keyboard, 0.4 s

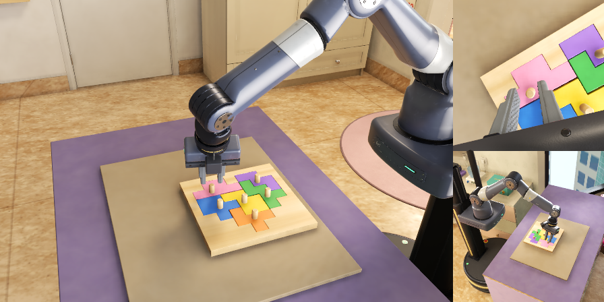R -33 556 763, -4 94 34, 99 0 11, 27. Base. Camera 621, 0 54 84, 100 0 0

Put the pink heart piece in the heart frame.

> d41 r67 w14
